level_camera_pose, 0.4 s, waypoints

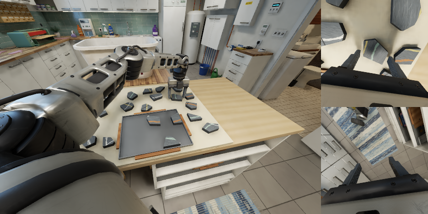R 422 299 -98, 0 100 0, 15 0 99, 80. L 100 374 549, 0 100 0, 99 0 12, 79. Base. Head 38 40. Camera 412, 0 64 77, 100 0 0
R606575226500600500515500599080 L525593387500600500599500512079 B500500500 E500500

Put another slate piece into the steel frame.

L525594387500600500599500512079
